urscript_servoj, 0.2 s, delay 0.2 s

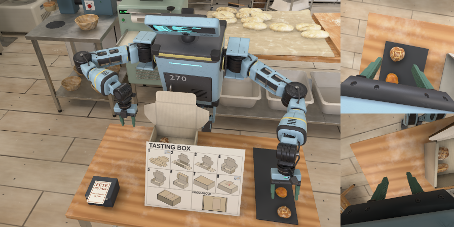R joints 111 64 -103 132 -98 81 -117, 354 -267 132, 0 0 -100, -9 100 0, 50. L joints 97 60 -89 71 75 -62 -162, 595 529 92, 30 14 -94, 6 -99 -13, 82. Torso joints 460. Base. Camera 1398 291 1164, -73 -23 -64, -26 96 -4
servoj([1.9382, 1.1198, -1.8033, 2.3092, -1.7084, 1.4055, -2.0370]) # right
rq_move(139) # right
servoj([1.6891, 1.0484, -1.5600, 1.2310, 1.3034, -1.0873, -2.8331]) # left
rq_move(65) # left
set_torso([0.460])
set_base([0.000, 0.000, 0.0000])

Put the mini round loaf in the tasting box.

servoj([1.9378, 1.1195, -1.8033, 2.3083, -1.7081, 1.4051, -2.0378]) # right
servoj([1.6829, 1.0296, -1.5576, 1.1952, 1.3058, -1.0765, -2.8482]) # left
set_base([0.000, 0.000, -0.0001])
